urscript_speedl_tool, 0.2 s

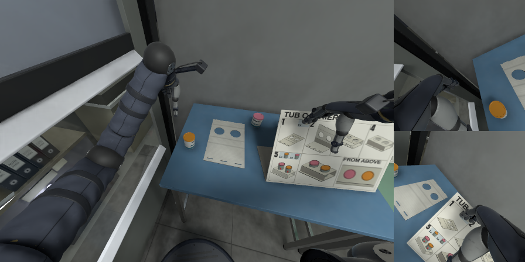R 370 303 288, 0 100 0, -9 0 100, 96, tips 15 -12 123, 21 106 124, 4 106 125, -13 107 122, -28 104 102. L -81 310 452, 0 100 0, 9 0 -100, 96, tips 15 12 123, 21 -106 124, 4 -106 125, -13 -107 122, -28 -104 102. Base. Camera 568, 0 71 70, 100 0 0

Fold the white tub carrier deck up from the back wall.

speedl(in_tool([-0.004, -0.002, -0.002, 0.00, 0.00, 0.00]), a=5) # right
rq_move(0) # right
set_thumb([0.000, 0.000, 0.000]) # right
set_index([0.000, 0.000, 0.000]) # right
set_middle([0.000, 0.000, 0.000]) # right
set_ring([0.000, 0.000, 0.000]) # right
set_little([0.000, 0.000, 0.000]) # right
speedl(in_tool([0.003, 0.002, 0.000, 0.00, 0.00, 0.00]), a=5) # left
rq_move(0) # left
set_thumb([0.000, 0.000, 0.000]) # left
set_index([0.000, 0.000, 0.000]) # left
set_middle([0.000, 0.000, 0.000]) # left
set_ring([0.000, 0.000, 0.000]) # left
set_little([0.000, 0.000, 0.000]) # left
set_base([0.029, -0.001, -0.36])
